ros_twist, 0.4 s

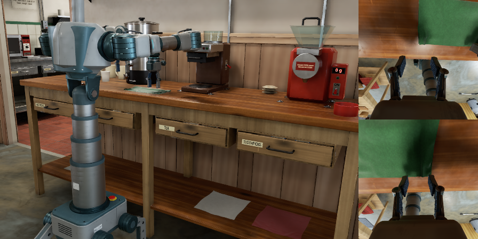R 461 -72 947, 0 0 -100, -1 -100 0, 48. L 449 143 1020, 0 0 -100, -1 -100 0, 60. Base. Camera -1061 -1145 1226, 83 49 -25, 51 -86 1

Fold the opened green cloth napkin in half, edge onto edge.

right_twist: {linear: {x: -0.037, y: -0.068, z: 0.162}, angular: {x: 0.00, y: 0.00, z: 0.00}}
right_gripper: {position: 0.060}
left_twist: {linear: {x: 0.000, y: 0.001, z: 0.000}, angular: {x: 0.00, y: 0.00, z: 0.00}}
left_gripper: {position: 0.060}
cmd_vel: {linear: {x: 0.000, y: 0.000}, angular: {z: 0.000}}
